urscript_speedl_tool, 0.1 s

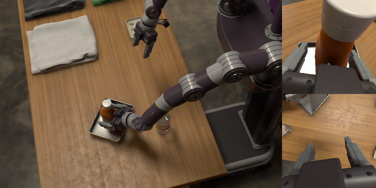R -70 1386 1105, -26 95 -16, -57 -2 82, 70. L -226 1573 885, -73 50 47, 54 0 84, 94. Camera 1668, -4 85 53, 100 5 0

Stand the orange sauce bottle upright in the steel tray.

speedl(in_tool([0.000, 0.000, 0.000, 0.00, 0.00, 0.00]), a=5) # right
rq_move(64) # right
speedl(in_tool([0.004, 0.001, -0.013, 0.00, 0.00, 0.00]), a=5) # left
rq_move(0) # left
